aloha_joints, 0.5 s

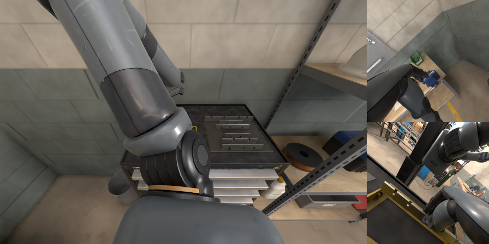R joints 146 47 107 122 20 87 -22, 165 -454 68, 0 12 -99, -14 98 12, 0, tips 16 39 123, 24 54 125, 6 53 124, -14 42 56. L joints 114 44 -57 81 -99 103 -120, 499 -41 337, 0 0 -100, -100 0 0, 96, tips 17 13 122, 29 -106 123, 6 -107 125, -18 -107 121. Torso joints 635. Head -85 39. Camera 58 -86 437, 7 -77 -63, -100 -9 0
[1.988, 0.769, -0.995, 1.418, -1.720, 1.798, -2.087, 1.00, 0.017, 0.013, 0.122, 0.029, -0.106, 0.123, 0.006, -0.107, 0.125, -0.018, -0.107, 0.121, 2.546, 0.820, 1.864, 2.131, 0.355, 1.511, -0.389, 0.00, 0.016, 0.039, 0.123, 0.024, 0.054, 0.125, 0.006, 0.053, 0.124, -0.014, 0.042, 0.056, 0.635, -1.481, 0.679]

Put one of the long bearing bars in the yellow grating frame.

[1.987, 0.771, -0.994, 1.421, -1.719, 1.798, -2.087, 1.00, 0.017, 0.013, 0.122, 0.029, -0.106, 0.123, 0.006, -0.107, 0.125, -0.018, -0.107, 0.121, 2.543, 0.835, 1.871, 2.144, 0.366, 1.477, -0.401, 0.00, 0.022, 0.073, 0.104, 0.022, 0.033, 0.115, 0.006, 0.036, 0.114, -0.013, 0.042, 0.056, 0.635, -1.481, 0.679]
